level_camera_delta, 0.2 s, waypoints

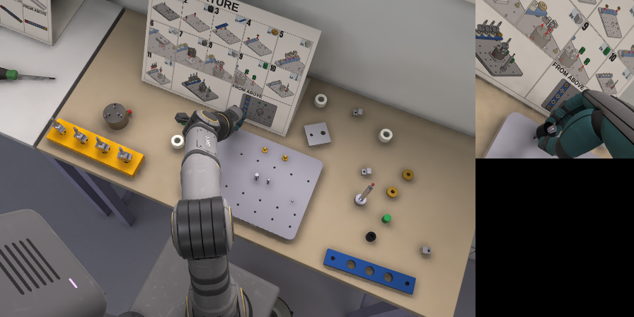R -10 1076 518, 0 100 2, 66 -2 75, 12, tips 13 26 104, 18 53 105, 4 49 105. Base. Camera 1126, 1 93 38, 100 -1 0

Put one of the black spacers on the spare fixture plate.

R500511500500500500488t503518493i499484494m500497498 B500500500
